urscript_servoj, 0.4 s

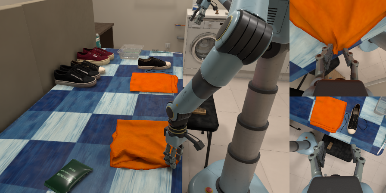R joints 47 5 74 29 -108 -61, 620 -191 1118, 17 39 -90, 94 -35 3, 75. L joints -58 52 96 45 -36 15, 22 508 770, -1 0 -100, 13 -99 0, 32. Torso joints 603. Camera -406 967 1391, 70 -52 -49, -59 -81 1
servoj([0.8155, 0.0865, 1.2845, 0.5021, -1.8866, -1.0716]) # right
rq_move(72) # right
servoj([-1.0198, 0.9056, 1.6769, 0.7933, -0.6238, 0.2646]) # left
rq_move(177) # left
set_torso([0.603])

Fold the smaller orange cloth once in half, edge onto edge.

servoj([0.8151, 0.0862, 1.2855, 0.5017, -1.8867, -1.0716]) # right
servoj([-1.0098, 0.8901, 1.6647, 0.7900, -0.6218, 0.2478]) # left
